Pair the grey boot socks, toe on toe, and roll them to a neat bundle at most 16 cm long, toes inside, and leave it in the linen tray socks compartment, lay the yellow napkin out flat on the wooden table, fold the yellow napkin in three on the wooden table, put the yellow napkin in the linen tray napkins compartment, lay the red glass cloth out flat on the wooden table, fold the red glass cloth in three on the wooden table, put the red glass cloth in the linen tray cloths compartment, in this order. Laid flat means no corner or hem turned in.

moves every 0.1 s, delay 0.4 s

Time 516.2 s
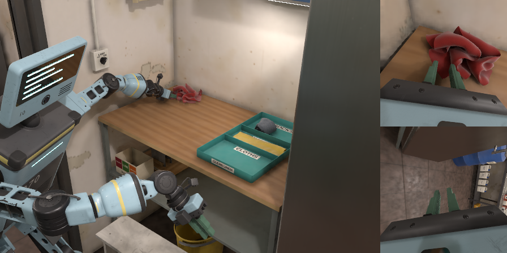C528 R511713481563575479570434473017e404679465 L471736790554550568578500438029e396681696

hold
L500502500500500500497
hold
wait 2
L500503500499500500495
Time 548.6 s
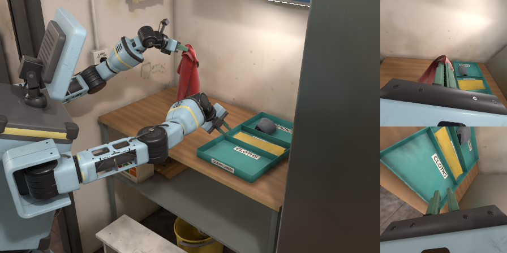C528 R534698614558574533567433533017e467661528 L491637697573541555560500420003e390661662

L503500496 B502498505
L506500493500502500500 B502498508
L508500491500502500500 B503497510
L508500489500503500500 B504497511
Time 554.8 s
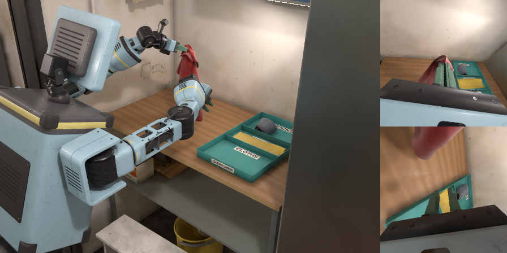C528 R518697670541575552553434553021e488661564 L491637697574541554559500419003e387657653

R497491478506500510500 L492499493500507500500
R496492478507500510500 L492500493500507499500
R496492479507499510504 L492500493500508499500
R495492480507499511500 L492499492500508500500
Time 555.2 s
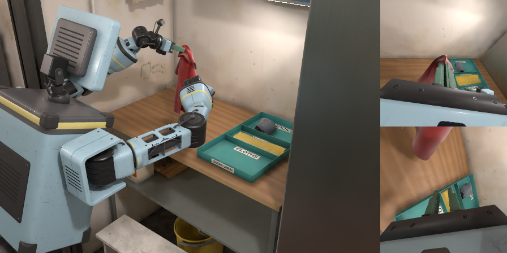C528 R517694662532574559559436549021e498662553 L488637695578540548552500415003e384660656

R492491480508499511500 L492499492500508500500
R491491481508499511500 L492499491500508500500
R490490483508499512500 L491499491500508499500
R488491484507499512500 L491499491500508499500
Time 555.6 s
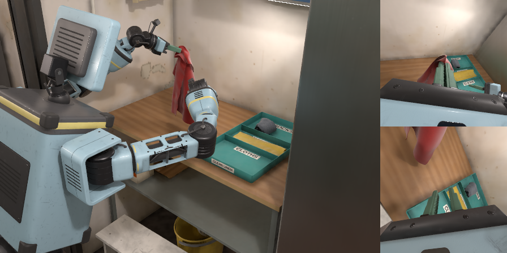C528 R516691652521572566568441543025e505664540 L484636691583539539542500409003e379663659

R488491486508499512500 L492500492500509500500
R488492487508499512500 L493499492500509500500
R489493487508499511505 L493499491500508499500
R488492487508499511500 L493499491500508499500
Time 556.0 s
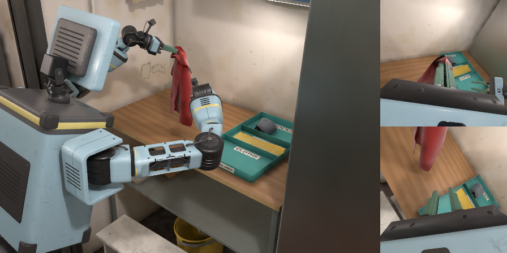C528 R511686643506565576579450536025e510668528 L480636687588539528530500405003e375665662

R488491487508499512503 L493500492500508500500
R488491487508499512500 L493500491500508500500
R488492487508499511500 L493499491500509499500
R487492488508499511500 L493499491500509499500
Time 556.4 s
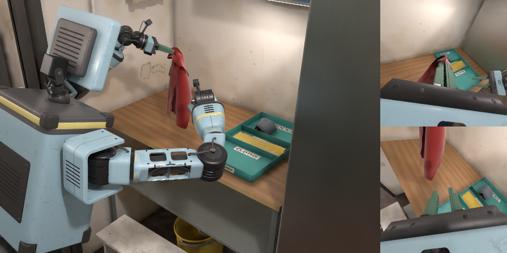C528 R506682637495555583586460532030e512672518 L477636683591538517518500402003e372668663

R487492489508499512503 L493500491500508500500
R487492489508499512500 L494500492500508500500
R486492489508499511500e499505484 L494499491500508499500
R486491490508499511500 L494499491500508499500
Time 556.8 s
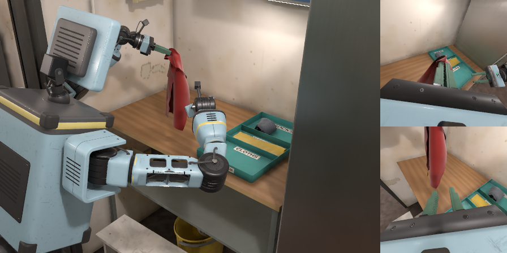C528 R501678631485543589592472529028e513676509 L474635679593537505506500400003e370669664

R486491491508499511500 L493499491500509500500
R487493492507499511500 L494499492500508500500
R488494492507499510506 L495500492500507500500
R490495494505499507500 L497500494500505500500
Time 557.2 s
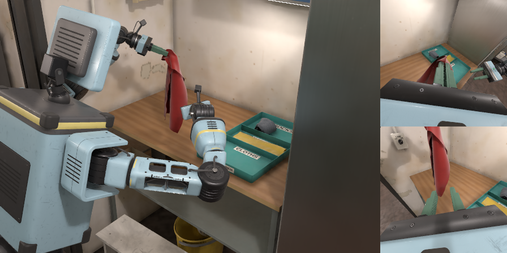C528 R496675627479531593595484527031e512679502 L471635676593537496495500400003e368671665

R493496496504499505500 L498499496500504500500
R496498499502500503497
L499500499
hold
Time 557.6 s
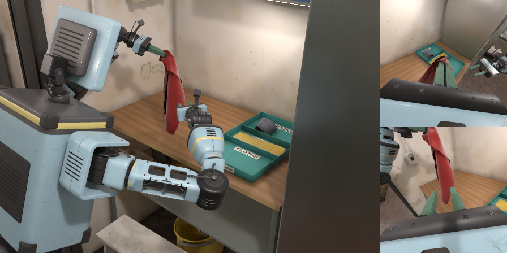C528 R490672623473516595596498527037e511682496 L468635672592536484483500401003e368671665

hold
hold
hold
hold
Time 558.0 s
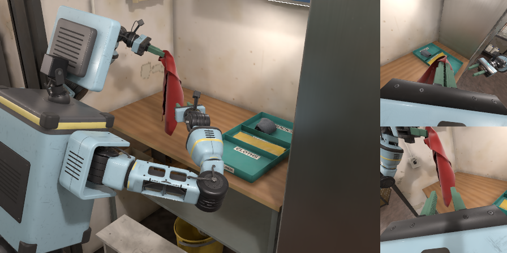C528 R488671622473512595596500527034e511683495 L468635671591536482480500402003e368671665

hold
hold
hold
hold
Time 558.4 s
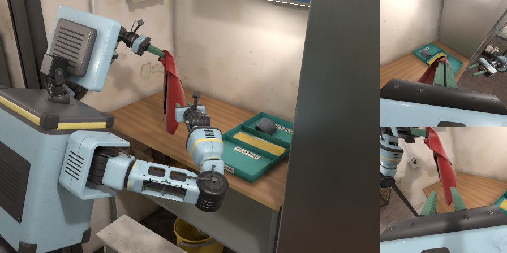C528 R488671622473512595596500527034e511683495 L468635671591536482480500402003e368671665

hold
hold
hold
hold
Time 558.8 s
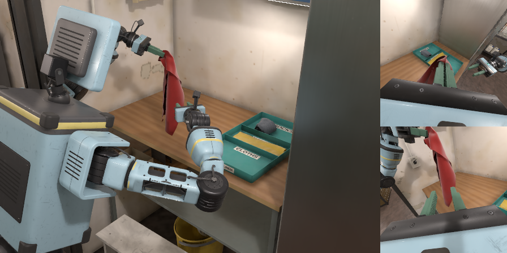C528 R488671622473513595596500527034e511683495 L468635671591536482480500402003e368671665

hold
hold
hold
hold
hold
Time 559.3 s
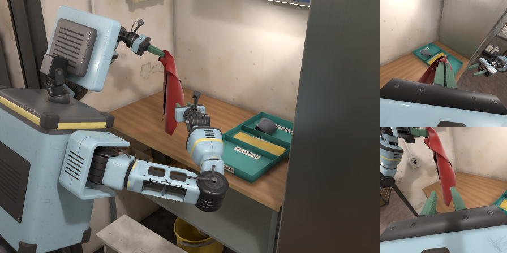C528 R488671622473512595596500527034e511683495 L468635671591536482480500402003e368671665

hold
hold
hold
hold
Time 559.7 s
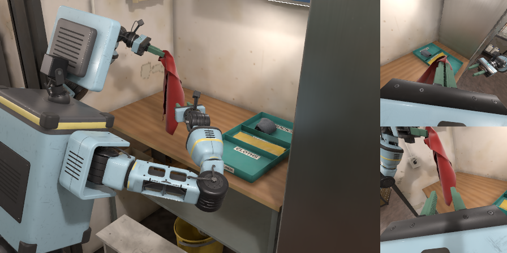C528 R488671622473512595596500527034e511683495 L468635671591536482480500402003e368671665

hold
hold
hold
hold
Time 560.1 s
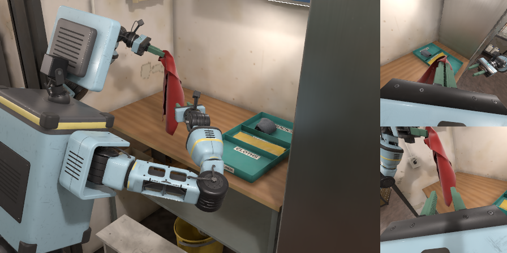C528 R488671622473513595596500527034e511683495 L468635671591536482480500402003e368671665

hold
hold
hold
R500502501500499501500 L500498500
R500505502501498502504 L500495500
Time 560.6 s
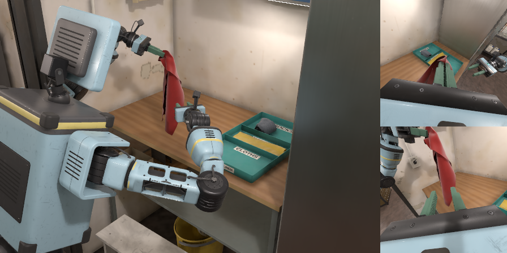C528 R488671622473513595596500527034e511683495 L468635671591536482480500402003e368671665

R500509504501496502500 L499492499500501499500
R500511505500495503503 L499489498
R499512507500495504500 L499488498499502499500
R499513507501494504504 L498487498
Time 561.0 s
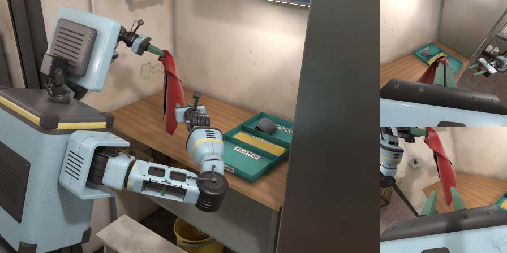C528 R488671622472512595596501528034e511683495 L468635671591536482480500402003e368671665

R499515508501493504500 L498486498500501499500
R499514508501494505500 L498486498500501499500
R498514508500494505500 L498487498500502499500
R498513508500494504500 L498486498
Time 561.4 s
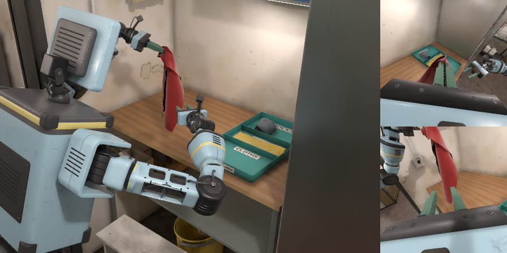C528 R488676624465510593594505534034e510689498 L468630671591535480479500402003e369668665

R498513509501494504500 L498486498500502500500
R497513509501494504503 L498486498500502499500
R497513509500494504500 L499486498
R497512509500494504500 L499486498500501499500
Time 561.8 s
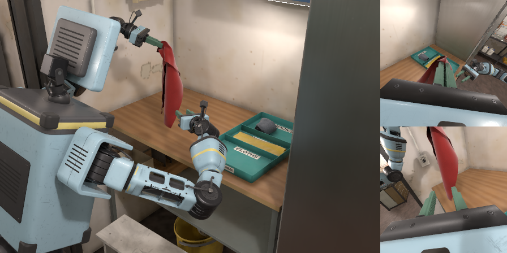C528 R487682628456507589589511544038e507698504 L467624670591534478477500403003e370664664

R496512509501494505500 L499487498
R496512510501494505500 L498488499499502499500
R496512511500494504500 L498487499
R496511511500494504505 L498487499500501499500
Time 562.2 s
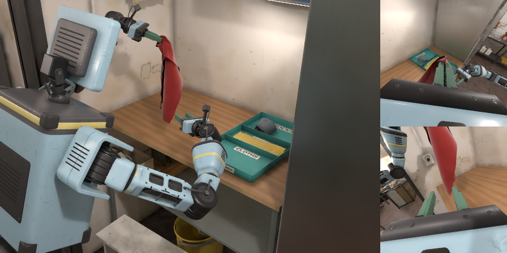C528 R486688632446502584583517553041e503705511 L466617669591533476475500403003e371660664

R496509509500495504500 L499488498500501500500
R496508508500496503500 L499490498500502500500
R497507506500497502497 L499492498
R497505505500497502500 L499495499
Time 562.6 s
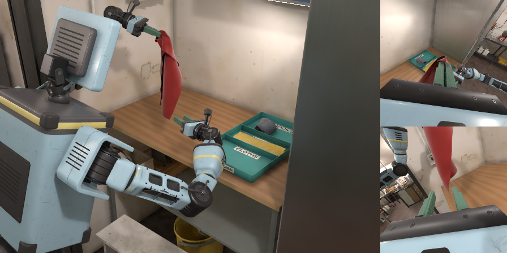C528 R484694637438498579577522560041e499709519 L465612668591532474473500404003e372656663

L499497500
hold
L500500500
hold
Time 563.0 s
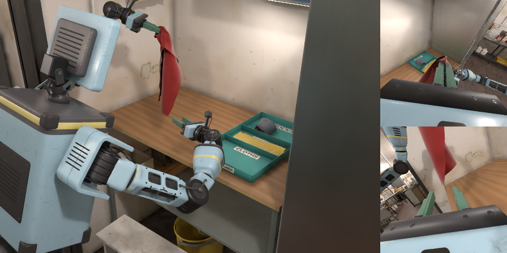C528 R483697640434495575572525565043e497711525 L465608667591532472471500404003e373652662

hold
hold
hold
hold
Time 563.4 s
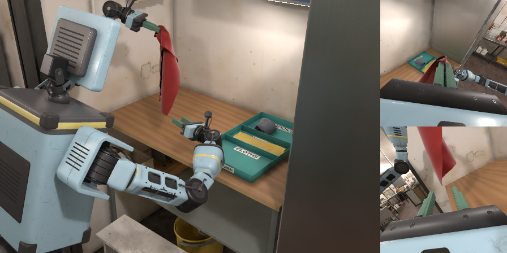C528 R482697640433494574571525566043e496711527 L465607667591532472471500404003e373651662

hold
hold
hold
hold
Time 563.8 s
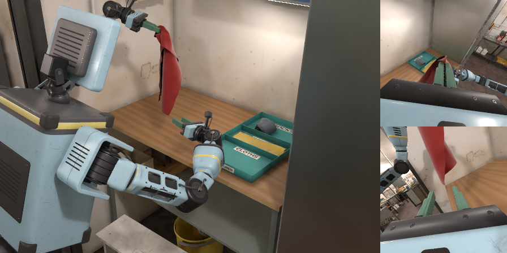C528 R482697640433494574571525566043e496711526 L465607667591532472471500404003e373651662

hold
hold
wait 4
R498500502501499501500
R496500504501497502503
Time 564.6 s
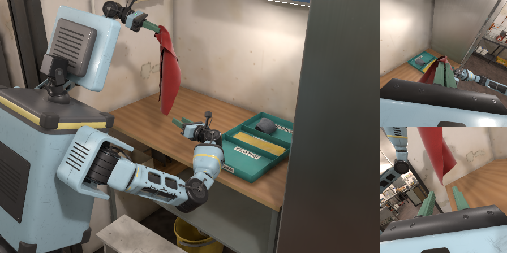C528 R482697640433494574571525566043e496711526 L465607668591532472471500404003e373651662

R493500507501495503500
R490499509501494504493
R488499511501494505500
R488498511502493505500
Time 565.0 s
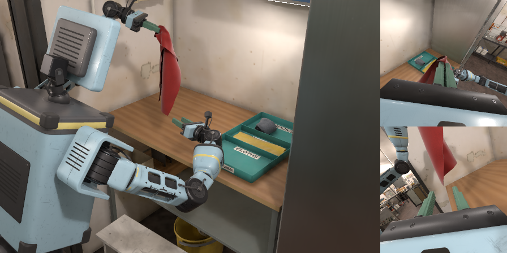C528 R482697640433494574571525566043e496711527 L465607667591532472471500404003e373651662

R487498511502492505500
R487498512502493505495
R487498512501495504500
R487497511501496503497
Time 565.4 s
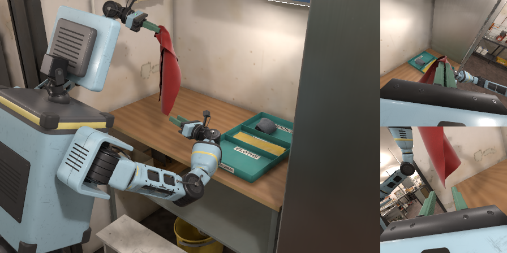C528 R477697645427487567562529573039e493711534 L465607667591532472471500404003e373651662

R488497509
R489498508
R491498506
R494498505
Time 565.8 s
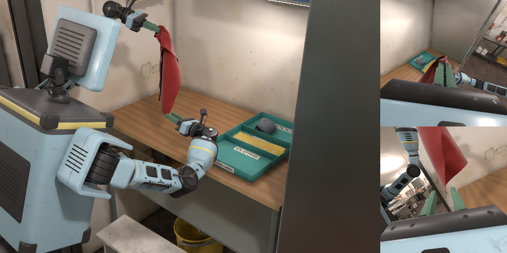C528 R472696650422481559552530580031e488710544 L465607668591532472471500404003e373651662

R497499503
R499500501500500500503
hold
hold
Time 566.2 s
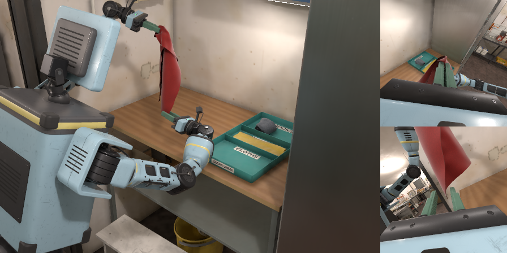C528 R468695653421480558551531580031e486709548 L465607667591532472471500404003e373651662

R501500500500500500496
hold
R500499500
hold
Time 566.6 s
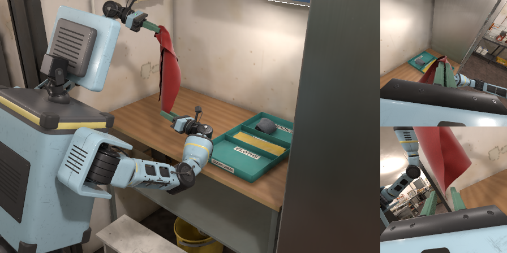C528 R467695653421480558551531580034e485709548 L465607668591532472471500404003e373651662

hold
R500500500500500500485
hold
hold
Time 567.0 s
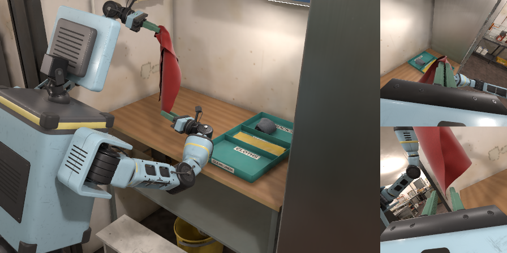C528 R467694653421480558551531580030e485709548 L465607668591532472471500404003e373651662

hold
R500500500500500500485
hold
hold
hold
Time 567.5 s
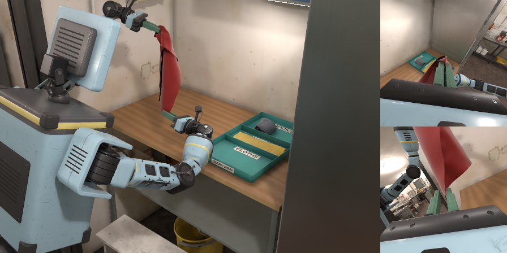C528 R467694653421480558551531580015e485709548 L465607668591532472471500404003e373651662

hold
hold
hold
hold
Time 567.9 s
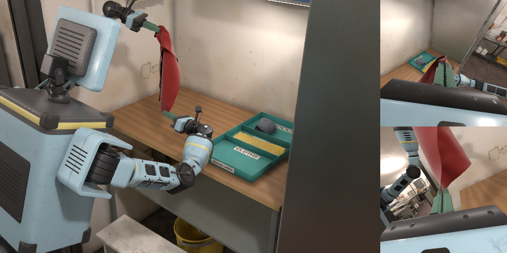C528 R467694653421480558551531580002e485709548 L465607668591532472471500404003e373651662

hold
R501500499499501500500
R504498497498501501500 L498501502
R508494494496502501500 L496503503500498499500
R513490492494503502500 L493505506500497499500
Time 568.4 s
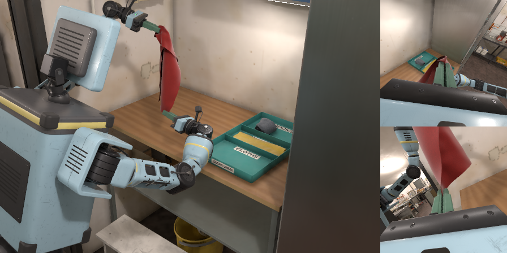C528 R467694653421480558551531580002e485709548 L465607667591532472471500404003e373651662

R517487490492504503500 L491506507500496500500
R520483487490505505500 L490507509500496500500e492512505
R521480486489505505500 L490509509500495500500
R520479486489505505500e521484476 L490511509499495500500
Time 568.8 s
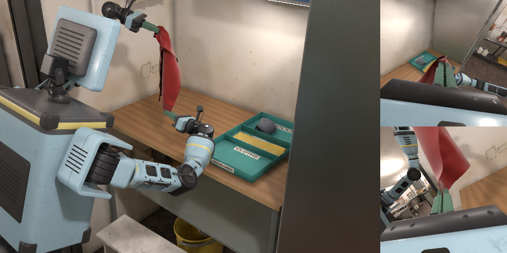C528 R469693652423482561553535578002e487709546 L463608669592531474473500404003e372652662

R518477488489505505500 L490510508500495499500
R516476489488506505500 L492512507500495499500
R514475490488506505500 L495513505500495500500
R513473490489505505500 L496514504500495500500
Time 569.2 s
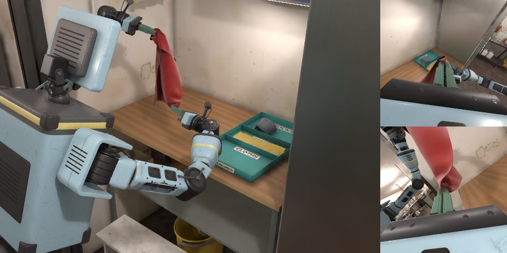C528 R477686647428486568555548569002e495707537 L460611672593531480479500402003e368657665

R512472490489505504500 L496515503500495499500
R510471491489505504500 L496516503500495499500
R509470492490505504500 L496516502500495500500
R509471493490504504500 L496517502500496500500
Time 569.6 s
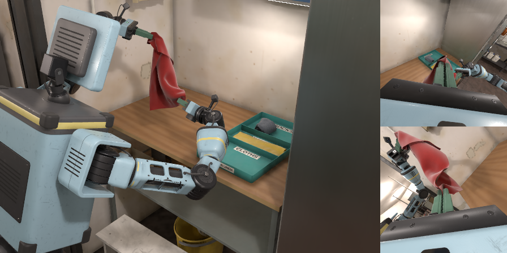C528 R484676642435493576556563554002e503698528 L456616675595530488487500401003e363663667

R508470493490504504500 L496518501500496500500
R506470494490505504500 L496518501500495499500
R505469494490505504500 L497518500500495499500
R503468496490505504500 L498519499500496500500
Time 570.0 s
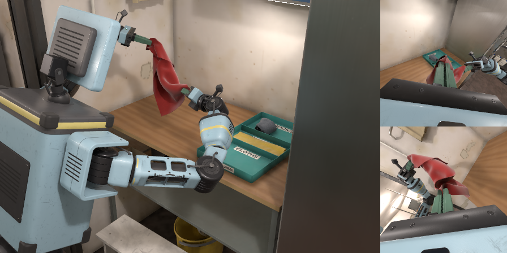C528 R489663638441502581555574539002e509686521 L454623676595529495495500400003e358670668

R503468498490505504500 L498519499500496500500
R502469500490505504500 L499519499500495500500
R500469500490505504500 L499518499500495500500
R499468500489505504500 L500518498500495499500
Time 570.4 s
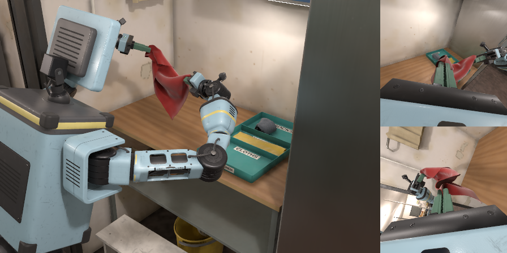C528 R492648635447512584552583522002e512673519 L453632676596528503503500400003e353676669

R499468501489505504500 L500519497500495499500
R497469502490505504500 L501519497500495500500
R497469503490506504500 L501519497500495500500
R497469504489506504500 L501519496500495500500
